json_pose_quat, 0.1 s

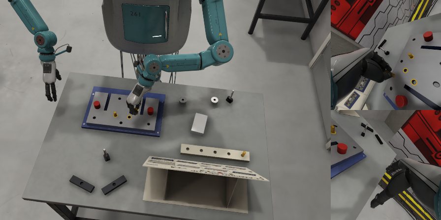R 349 -389 118, 0 0 -100, 100 0 0, 96, tips 15 -12 123, 21 106 124, 4 106 125. L 443 -26 128, 1 1 -100, -84 55 -1, 2, tips 14 -38 124, 22 -54 126, 4 -56 125. Base. Camera 1126 83 1180, -54 1 -84, -3 100 4
{"right": {"position": [0.349, -0.389, 0.118], "rotation": [0.000, 0.707, 0.707, 0.000], "gripper": 0.096, "thumb": [0.015, -0.012, 0.123], "index": [0.021, 0.106, 0.124], "middle": [0.004, 0.106, 0.125]}, "left": {"position": [0.443, -0.026, 0.128], "rotation": [0.008, -0.475, 0.880, 0.001], "gripper": 0.002, "thumb": [0.014, -0.038, 0.124], "index": [0.022, -0.054, 0.126], "middle": [0.004, -0.056, 0.125]}, "base": [0.000, 0.000, 0.000]}

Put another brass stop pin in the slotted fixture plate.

{"left": {"position": [0.432, -0.057, 0.115], "rotation": [0.008, -0.463, 0.886, 0.000], "gripper": 0.000, "thumb": [0.016, -0.047, 0.121], "index": [0.020, -0.048, 0.123], "middle": [0.004, -0.053, 0.124]}}
